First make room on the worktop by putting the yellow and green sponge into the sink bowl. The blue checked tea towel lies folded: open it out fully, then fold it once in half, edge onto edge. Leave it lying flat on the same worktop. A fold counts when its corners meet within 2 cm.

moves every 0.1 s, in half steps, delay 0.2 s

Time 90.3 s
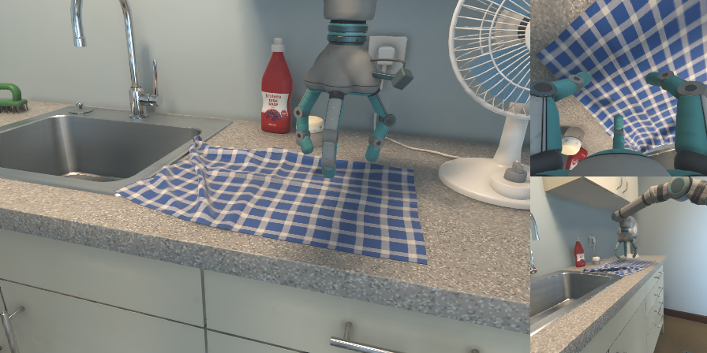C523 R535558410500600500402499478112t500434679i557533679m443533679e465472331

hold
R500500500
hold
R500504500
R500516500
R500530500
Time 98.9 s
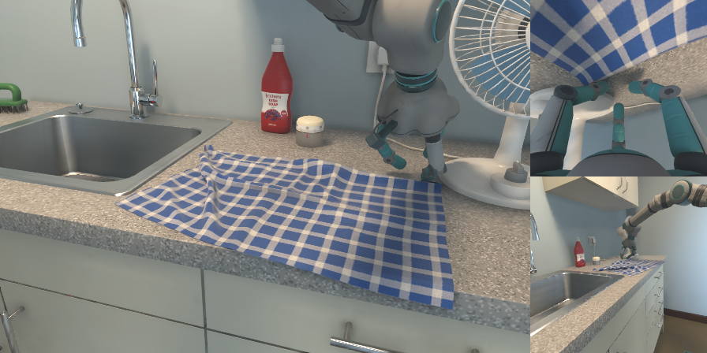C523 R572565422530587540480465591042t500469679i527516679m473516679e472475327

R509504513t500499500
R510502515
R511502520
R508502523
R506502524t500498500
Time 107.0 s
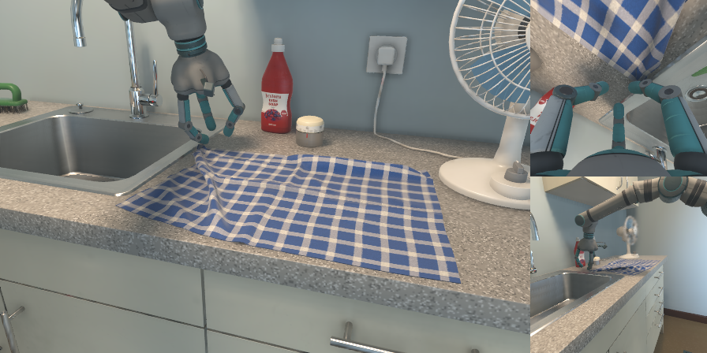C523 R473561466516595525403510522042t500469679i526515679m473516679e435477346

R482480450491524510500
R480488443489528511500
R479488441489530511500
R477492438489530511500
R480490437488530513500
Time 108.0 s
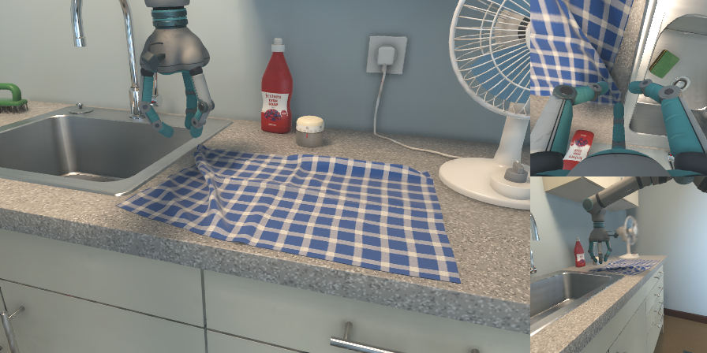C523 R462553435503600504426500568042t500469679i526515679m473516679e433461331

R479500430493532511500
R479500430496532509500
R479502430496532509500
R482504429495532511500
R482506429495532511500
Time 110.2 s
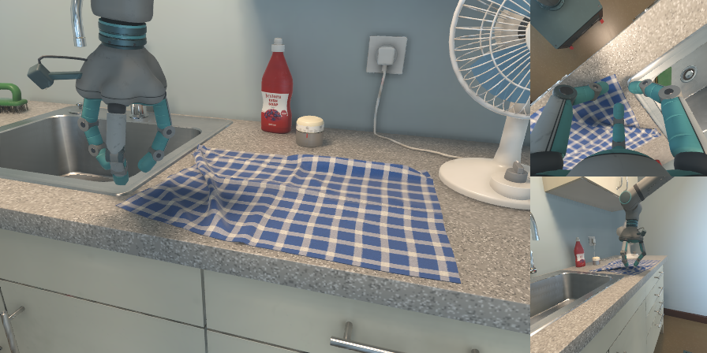C523 R449557394488598513486485598042t500469679i526515679m473516679e429443291

R496508509523502490500
R496512507517502492500
R497514505511502497500
R499520502
R500522500
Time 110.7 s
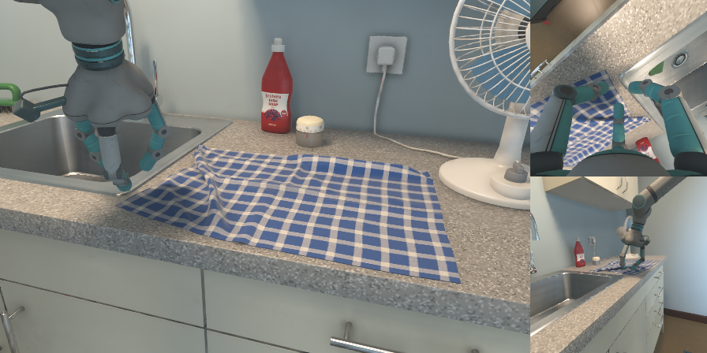C523 R448560398498595533486467594042t500469679i526515679m473516679e428442283

R500514500
hold
R500500500
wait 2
R500504500
R501508502
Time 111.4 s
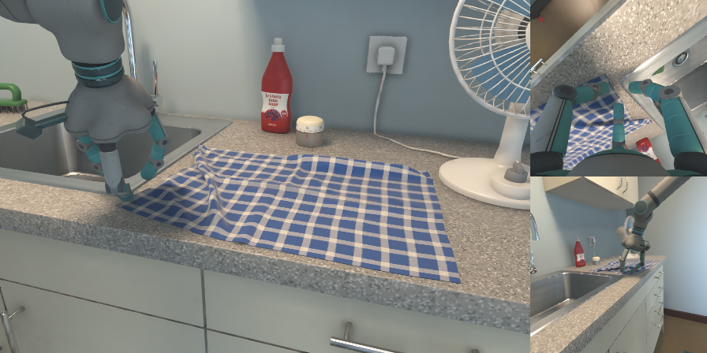C523 R447564398498594534486466593042t500469679i526515679m473516679e428443285

R501510502
R500510500
R496506491
R493504481t500499501
R490502477t500498501
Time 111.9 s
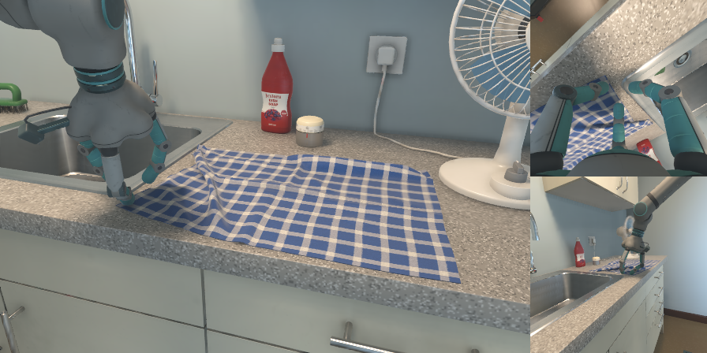C523 R447566398498594534486466593041t500471678i526515679m473516679e428443285

R488502476
R488502476t500496502
R488502474
R490502477t500496502
R491500479t500495502
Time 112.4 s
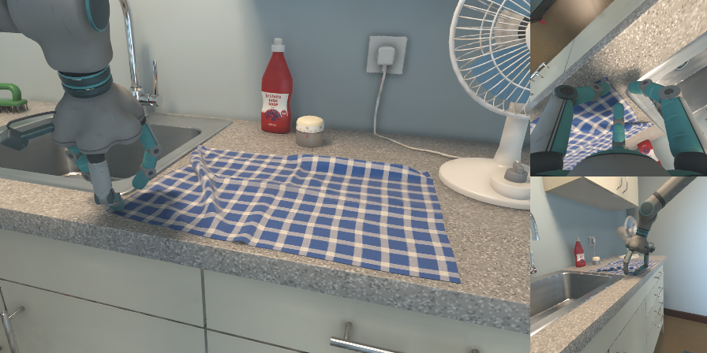C523 R445566392498594534486466593041t500471678i526515679m473516679e427442279

R493490486
R500474494t500495501
R516460494496498499500t500499500
R534452488492496498500t500502499
R561462479486494498500
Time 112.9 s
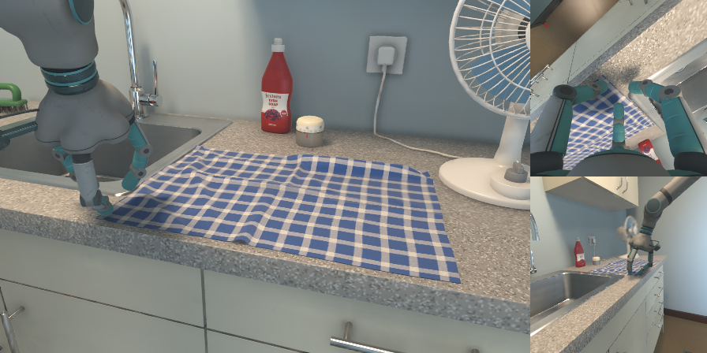C523 R444562388498594534486466593044t500466680i526515679m473516679e427442273

R585478469480490497500
R595484463478490496500
R597484464478490496500t500501500
R599486464478490496500
R599490464478490496500
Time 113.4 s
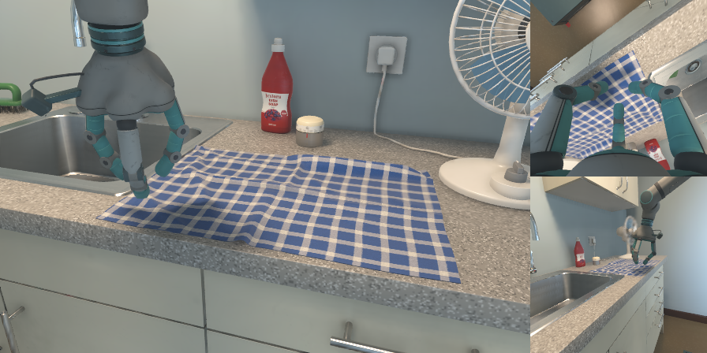C523 R464554380497598519478481596042t500468679i526516679m473516679e428441277

R600492465479490494500
R600494465479490494500
R600498466486492496500
R602502467495492497500
R602504467499492498500
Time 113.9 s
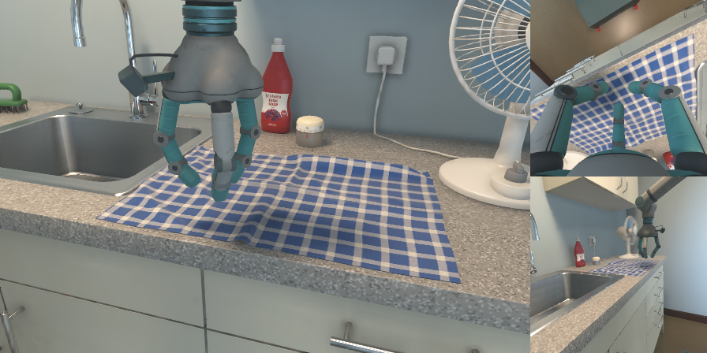C523 R491552369499600501468499595042t500469679i526516679m473516679e435442288

R602506467501492498500
R602508467499494498500
R601508469499494498500
R601510469501492498500
R601510469501492498500
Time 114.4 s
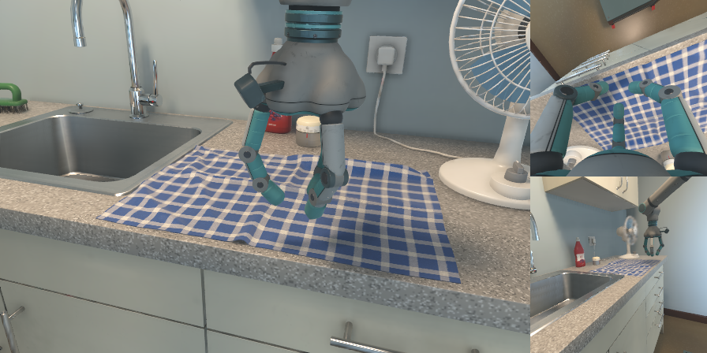C523 R519553360499600500461500592042t500469679i526516679m473516679e446446295

R599510470499494498500
R595508471499494498500
R581508474501494498500
R566506478501494498500
R547504486
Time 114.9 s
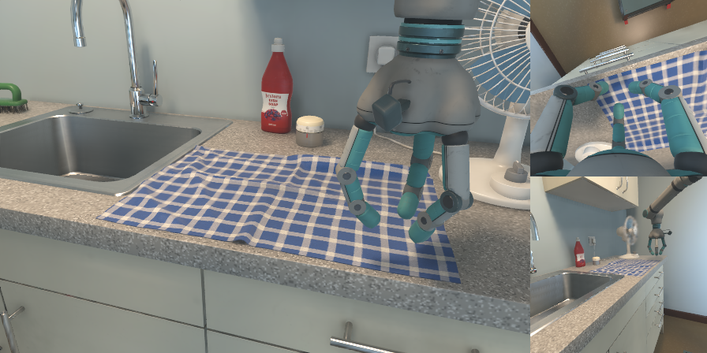C523 R546556352499600500455499589042t500469679i526516679m473516679e461452301

R531502492
R516502496
R504500499
hold
hold
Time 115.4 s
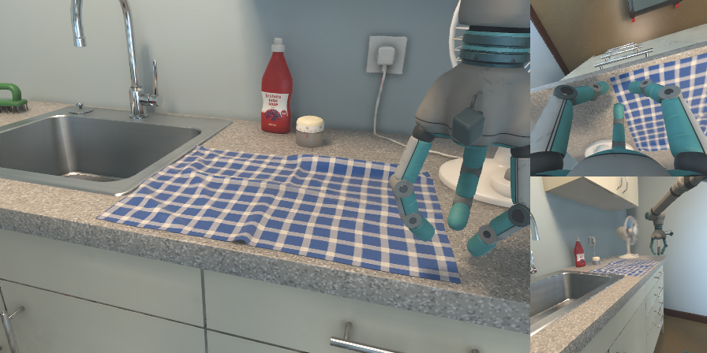C523 R556557349499600500453500588042t500469679i526516679m473516679e465454302

R500514500
R502528499
R505534497500498500500
R505530497
R502526499
R500522500
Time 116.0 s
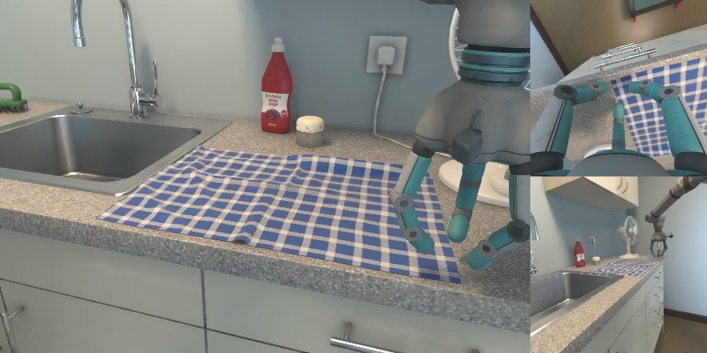C523 R557563349499600500452500588042t500469679i526516679m473516679e467456303

hold
R498504499
hold
R500500500
hold
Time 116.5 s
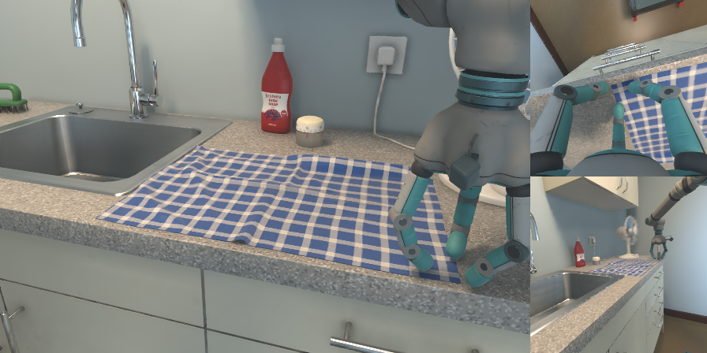C523 R557567348500600500452500588042t500469679i526516679m473516679e468457304

hold
R500504500
R500508500
R500508500
R500506500
hold
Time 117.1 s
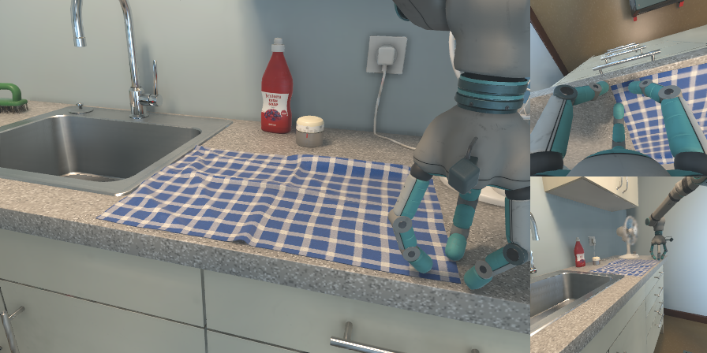C523 R557568349500600500452500588042t500469679i526516679m473516679e468457304

hold
Rt500505500i496498500m504497500
hold
Rt500506500i496497500m505497500
Rt500506500i496497500m505497500
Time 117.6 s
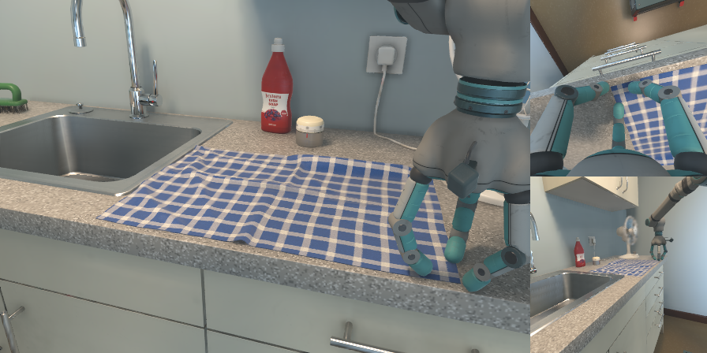C523 R557568349500600500452500588035t500473679i524514679m476514679e468457304

Rt500505500i496497500m505497500
Rt500506500i496498500m505497500
Rt500506500i496498500m505497500
Rt500506500i496498500m505497500
Rt500506500i496497500m505497500
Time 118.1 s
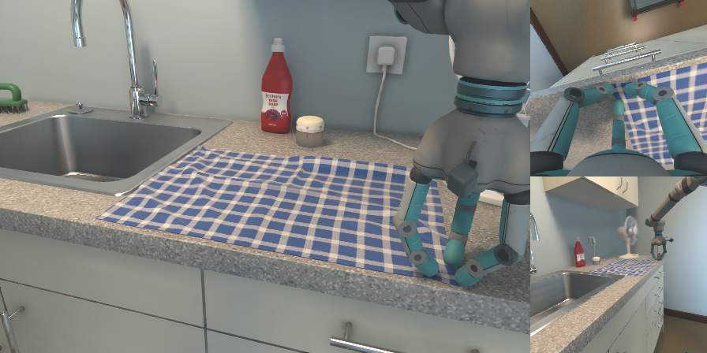C523 R557568349500600500452500588020t500482679i519511679m483510679e468457304

Rt500506500i495497500m505497500
Rt500506500i495497500m505497500
Rt500506500i495497500m505497500
Rt500506500i495497500m505497500
Rt500507499i495497500m505497500
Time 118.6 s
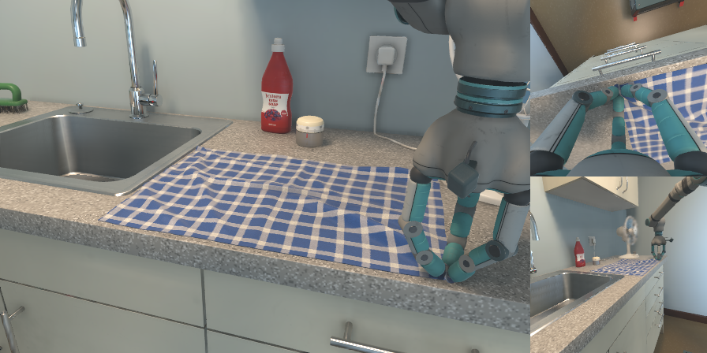C523 R557568349500600500452500588004t500490680i513507679m490506680e468457304

Rt500504498i493496499m502499499
Rt500508496i494496496m506496496
Rt500513493i487493492m513492492
Rt500518491i482490488m518489488
R500502500t500518490i480488487m520488487
R496494501
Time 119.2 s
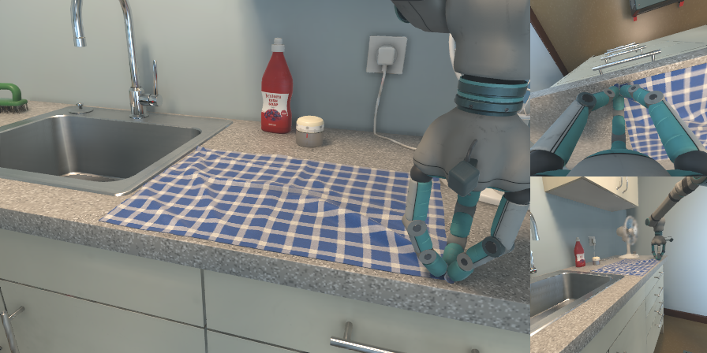C523 R557568349500600500452500588001t500492681i511507681m492505680e468457304

R491482504
R488466507
R483454510
R483454510
R485462509
R491476504
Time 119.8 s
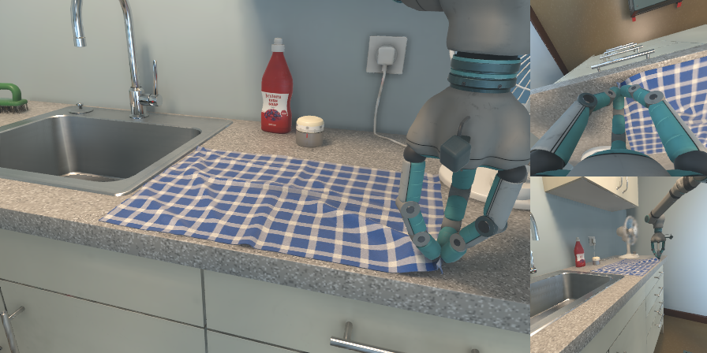C523 R553560350500600500452500588000t500493680i512507681m493504680e464454302

hold
hold
hold
hold
hold
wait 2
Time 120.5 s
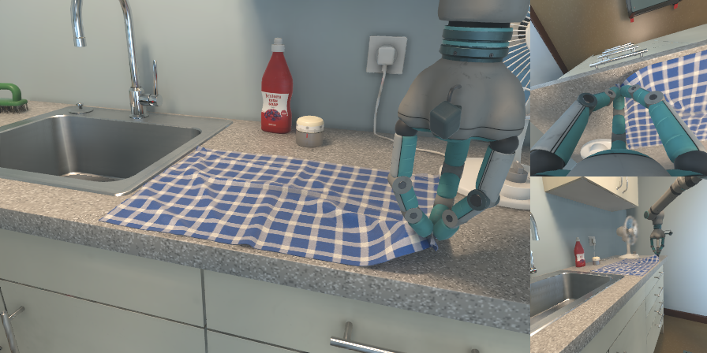C523 R552556351500600500452500588000t500493680i511507681m493505680e463453301

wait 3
R485486509499496498500
R467472516499490496500
R453460521500484494500
R444456524500482494500
R435454528500480494500
R428458529498478493500
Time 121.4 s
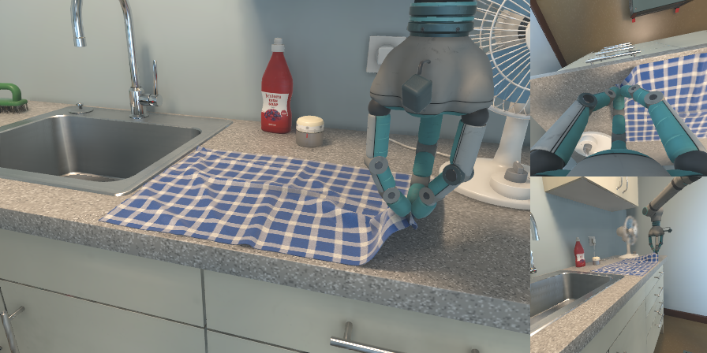C523 R542548355504600500443503582000t500493681i511507681m493505680e453448298

R424464528497474489500
R422470529495470486500
R420476528495470486500
R417482526495472486500
R415488523495470486500
